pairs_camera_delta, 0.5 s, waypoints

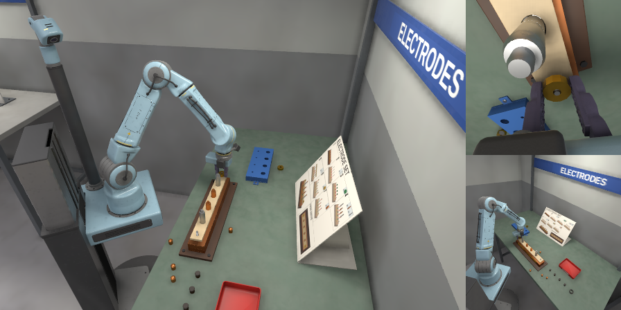R -35 81 1276, 1 83 56, -93 -20 32, 28. Base. Camera 1734, -1 -83 -56

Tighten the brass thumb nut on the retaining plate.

position x=-6 y=+5 z=-7 rotation rx=+0.6 ry=+33.8 rz=+23.0 grip=+15 | base forward=+0 left=+0 turn_left=+0.0
